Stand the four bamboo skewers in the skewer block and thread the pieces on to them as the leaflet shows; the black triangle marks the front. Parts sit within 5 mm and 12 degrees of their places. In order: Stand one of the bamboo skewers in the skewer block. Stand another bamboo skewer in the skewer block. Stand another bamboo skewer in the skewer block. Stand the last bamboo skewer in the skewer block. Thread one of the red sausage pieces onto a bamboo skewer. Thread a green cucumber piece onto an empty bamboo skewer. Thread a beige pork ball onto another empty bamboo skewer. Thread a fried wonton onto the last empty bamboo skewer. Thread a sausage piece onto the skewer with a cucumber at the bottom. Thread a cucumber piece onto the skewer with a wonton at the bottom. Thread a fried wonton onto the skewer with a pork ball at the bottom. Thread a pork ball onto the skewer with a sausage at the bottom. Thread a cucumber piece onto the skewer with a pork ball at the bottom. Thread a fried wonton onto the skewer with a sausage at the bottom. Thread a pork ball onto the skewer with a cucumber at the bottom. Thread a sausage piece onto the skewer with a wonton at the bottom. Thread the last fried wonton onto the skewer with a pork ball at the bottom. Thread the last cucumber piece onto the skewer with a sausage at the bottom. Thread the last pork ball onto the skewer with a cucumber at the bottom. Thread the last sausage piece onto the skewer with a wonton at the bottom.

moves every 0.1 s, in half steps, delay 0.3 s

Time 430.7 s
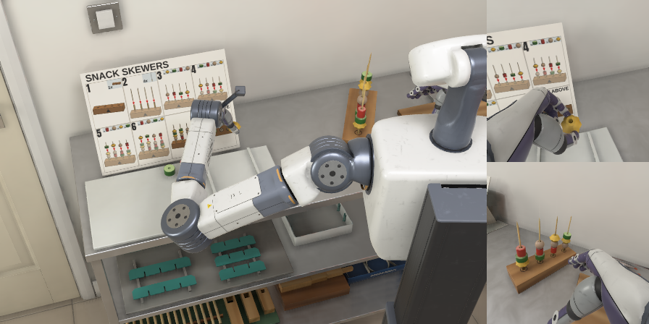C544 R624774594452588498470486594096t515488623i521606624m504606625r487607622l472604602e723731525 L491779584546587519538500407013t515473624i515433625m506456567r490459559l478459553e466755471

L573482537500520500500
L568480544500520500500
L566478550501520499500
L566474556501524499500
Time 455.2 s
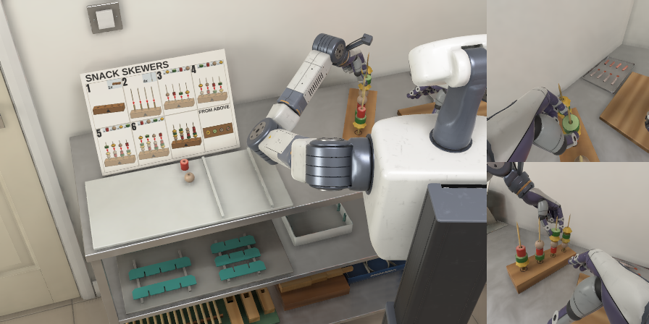C544 R624774594452588498470486594096t515488623i521606624m504606625r487607622l472604602e723731525 L588771627549587490479500402015t515473624i516432626m506455565r489458558l478459552e514762546

Lt500505500i500495500
Lt500506500i500495500m500501504r500502503l500502502
Lm500500506r501503504l501502503
Lm500500506r500501506l501501505
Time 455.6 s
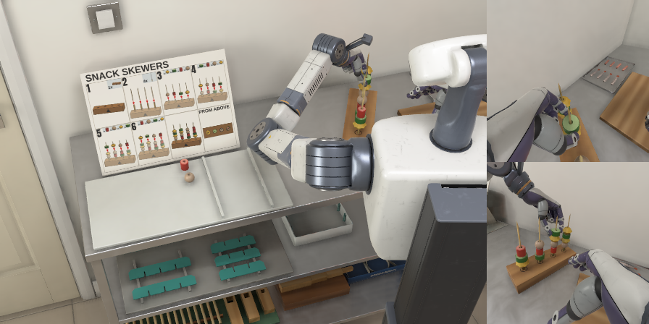C544 R624774594452588498470486594096t515488623i521606624m504606625r487607622l472604602e723731525 L588771627549587490479500402017t515475624i515430626m506455565r489458558l478459552e514762546

Lm500500505
L493500502i500501499m500501504r500499503l500500503
L484500504r500500502
L473498507r500500502l500500502
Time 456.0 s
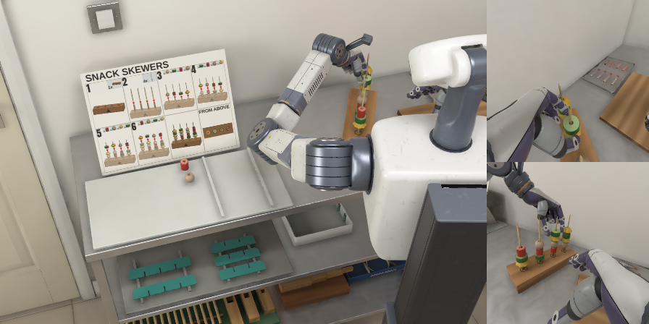C544 R624774594452588498470486594096t515488623i521606624m504606625r487607622l472604602e723731525 L588771627549587490479500402025t515480624i515425626m506456570r490461562l479461555e514762546

L466496509
L459492508
L456490502
L459486499
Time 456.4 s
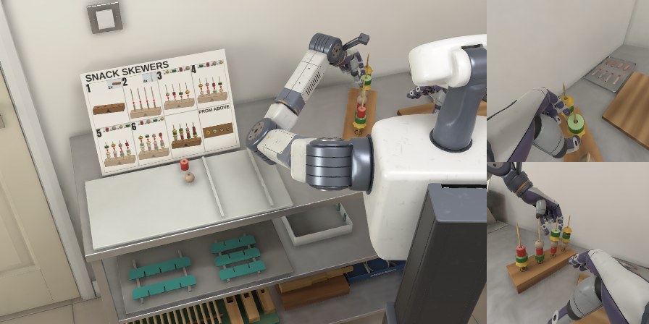C544 R624774594452588498470486594096t515488623i521606624m504606625r487607622l472604602e723731525 L585771628549587490479500402024t515481624i516426625m506457574r490460565l479461559e512761546

L465484496
L475486497
L486490497
L493494499
